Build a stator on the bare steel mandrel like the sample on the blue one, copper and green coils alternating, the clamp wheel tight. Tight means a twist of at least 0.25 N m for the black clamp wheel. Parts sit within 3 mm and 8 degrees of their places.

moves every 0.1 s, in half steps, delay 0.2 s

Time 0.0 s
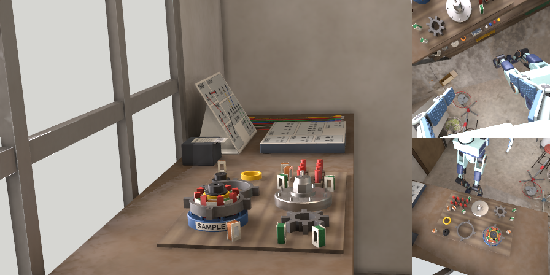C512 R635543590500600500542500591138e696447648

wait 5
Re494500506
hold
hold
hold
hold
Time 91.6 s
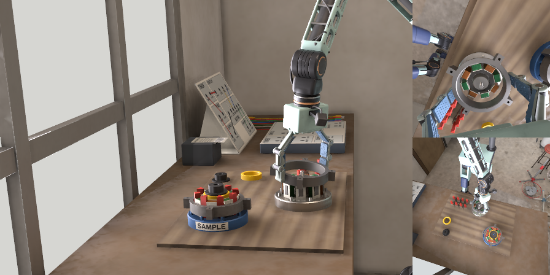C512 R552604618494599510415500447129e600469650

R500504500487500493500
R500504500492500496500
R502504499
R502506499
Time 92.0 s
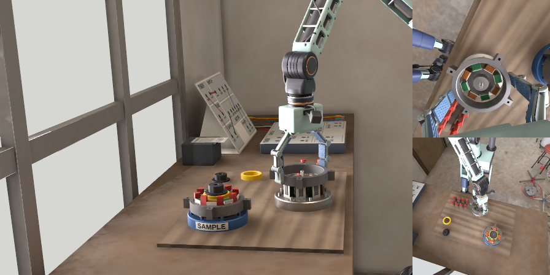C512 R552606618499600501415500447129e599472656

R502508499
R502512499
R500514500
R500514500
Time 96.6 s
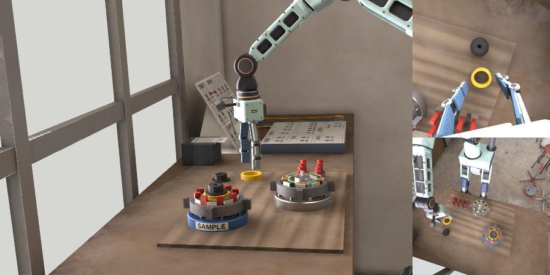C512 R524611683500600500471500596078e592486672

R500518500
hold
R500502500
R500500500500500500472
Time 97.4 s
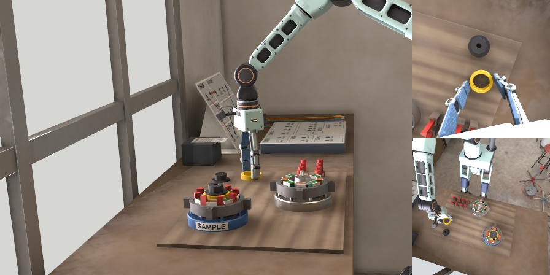C512 R524616683500600500471500596060e590489672

hold
hold
hold
R504482492
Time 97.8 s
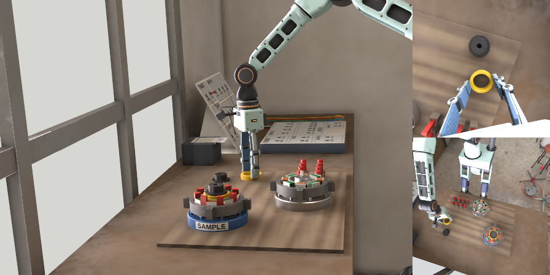C512 R524616683500600500471500596060e590489672

R509460481e519470494
R517430461
R527412446
R535410424
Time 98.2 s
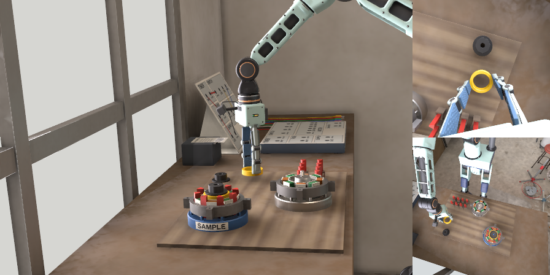C512 R526607679500600500471500596060e595482670

R544424405
R547454394
R548480385
R548494385
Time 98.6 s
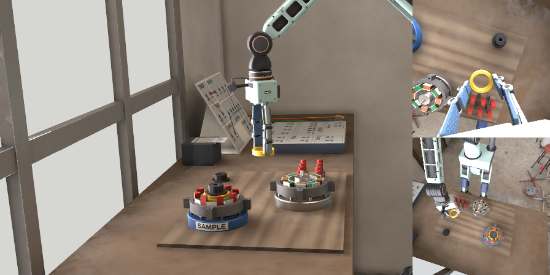C512 R535591659499600501471499596060e605467659

R549498387
R549500393
R543502403
R537504417
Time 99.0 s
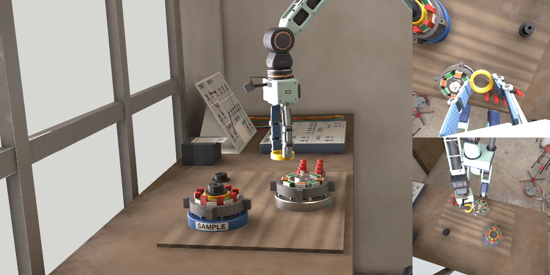C512 R544591637500600501471499596060e608463650

R531506436
R522508457
R511508476
R505506488
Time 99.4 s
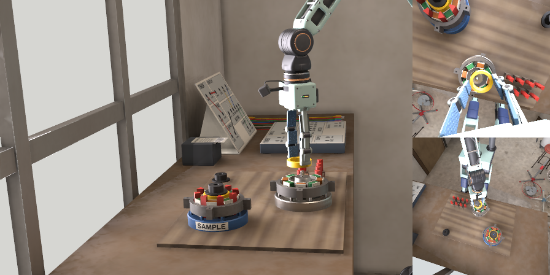C512 R552592621500600501471499596060e611460642

hold
hold
hold
R498504501
R498510501
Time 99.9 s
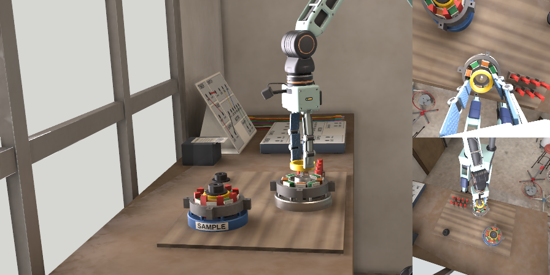C512 R553593618500600500471500596060e610460640

R500520500
R500528500
R499530498
R499528498
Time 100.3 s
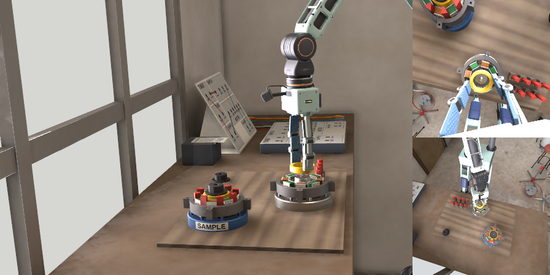C512 R553596618500600500471500596060e608462640

R500520500
R501512502
R500506500
hold
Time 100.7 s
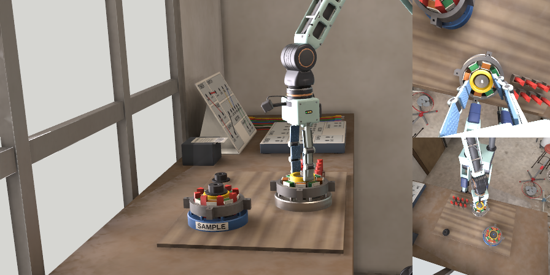C512 R552601618500600500471500596060e605464640

hold
R500502500500500500515
R500502500500500500508
hold
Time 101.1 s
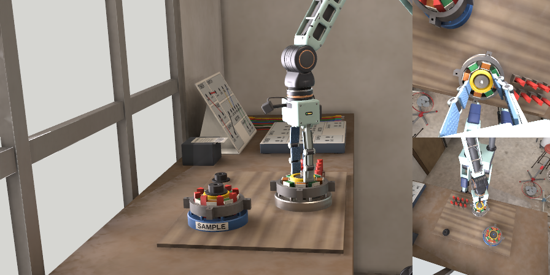C512 R552601618500600500471500596060e605464640

hold
R500490500
R500474500
R501466504500502500500
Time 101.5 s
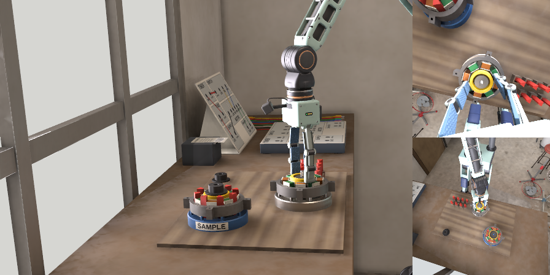C512 R553602618500600500471500596068e605464640

R500468515500506500500
R502478539500520500460
R505490572500536500460
R509500596500546500460
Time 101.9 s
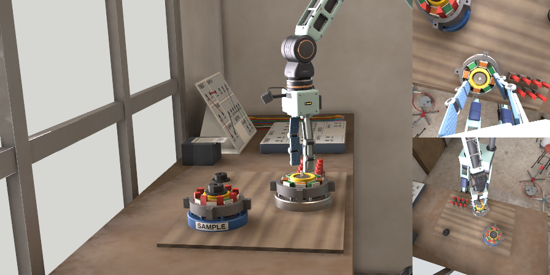C512 R553595620500600500475500597068e609461641

R510506606499552498465
R508522594499548498500
R505546570500536500500
R502556541502520499500
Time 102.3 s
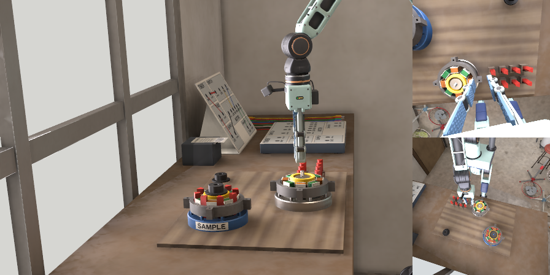C512 R555595641500600500510500599028e612459646

R501546516502508499500
R501526502
hold
R500502500
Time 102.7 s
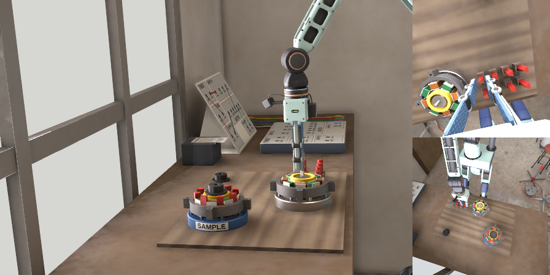C512 R555606649501600500524500597025e606464650

hold
hold
R499500498500500500475
hold
R500500500
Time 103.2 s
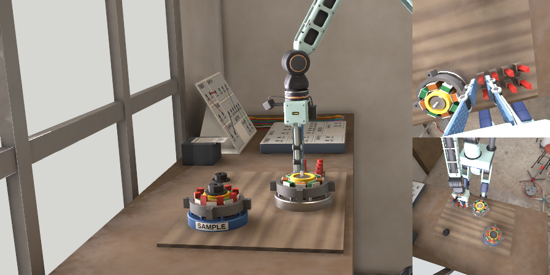C512 R555606648501600500524500597024e606464650

hold
hold
hold
hold
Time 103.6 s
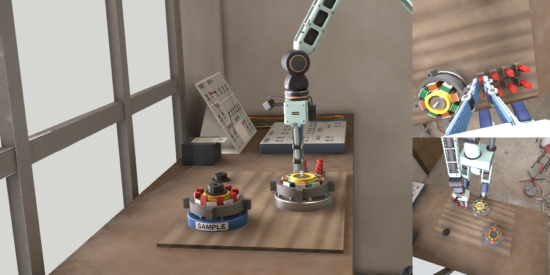C512 R555606648501600500524500597013e606464650

hold
R500480500
R501454497500498500500
R501426497500492500500
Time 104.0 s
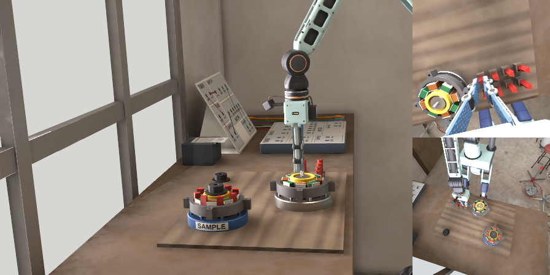C512 R555606648501600500524500597013e606464650

R501410496500484500500
R501416491500474500500
R500432485500466500500
R498460480499456498500
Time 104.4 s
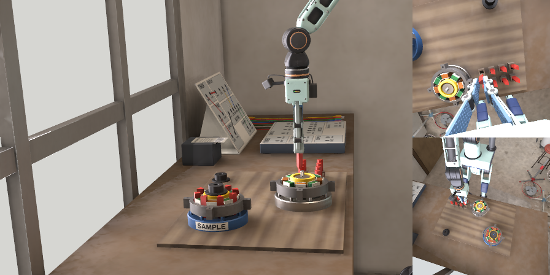C512 R555589648500600500515500599013e616458648

R499486475499446498500e505498509
R498500473500436500500
R499500471500426500500
R500500465500416500500
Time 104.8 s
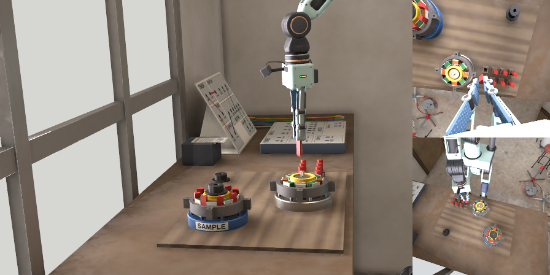C512 R555582643500600500478500598013e622455648

R499500463500410500500
R500500460500404500500
R500500460500402500500
R500500460500402500500
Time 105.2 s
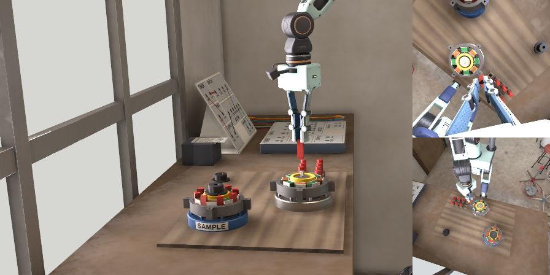C512 R555582635500600501424500565013e621455649

R500500458497402499500
R500500458498400501500
R498500461500400500500
R500500458500400500500
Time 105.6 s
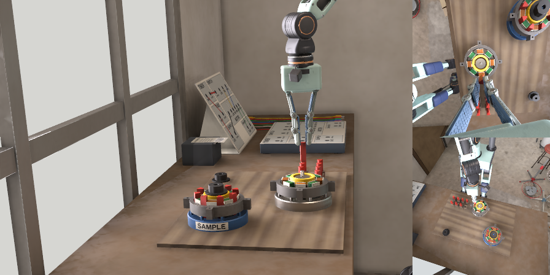C512 R554582626500600500400500495013e619457652

R498500459500404500500e479516521
R498500461498406501500
R499500463498410501500
R500502466500420500500
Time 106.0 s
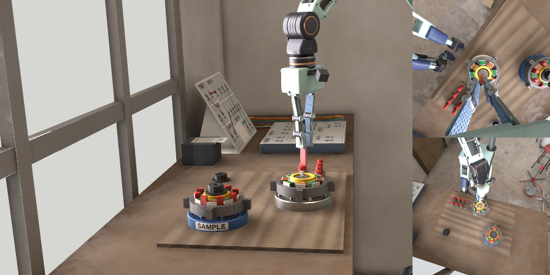C512 R554582617500600501431500428013e615459655

R500502473500430500500
R501500475498438501500
R500500479498448501500
R499506484500460500500
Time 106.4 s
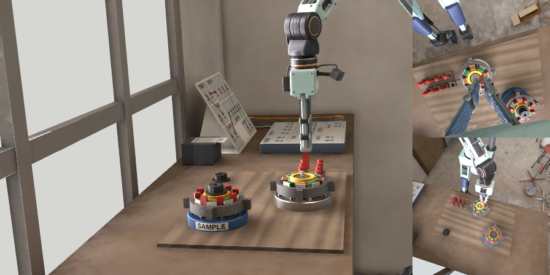C512 R554582610500600500482500402013e610463658

R498512488500468500500
R501520491500478500500
R501522496500488500500
R501516497500494500500
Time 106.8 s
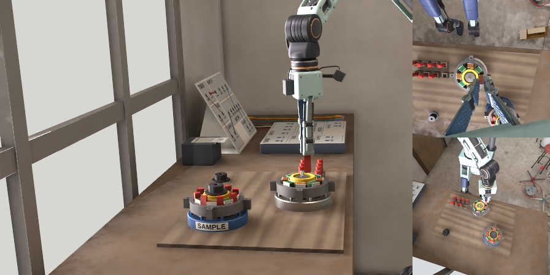C512 R554584607500600500512500401013e607466660

hold
R500500500
hold
R498502501
